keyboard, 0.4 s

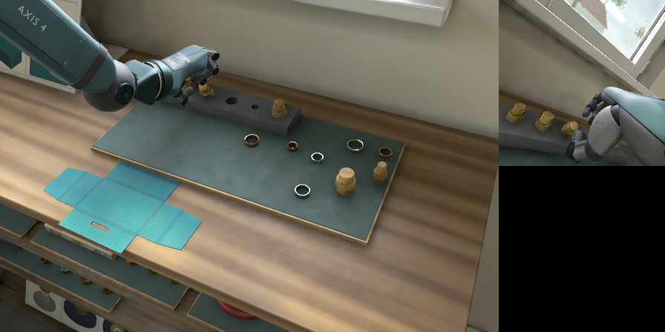R -115 510 727, 18 87 46, 70 -45 56, 19, tips 17 23 106, 17 70 107, 6 43 74. Camera 584, -4 71 71, 100 5 0

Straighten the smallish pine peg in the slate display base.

> d3 f10 w8
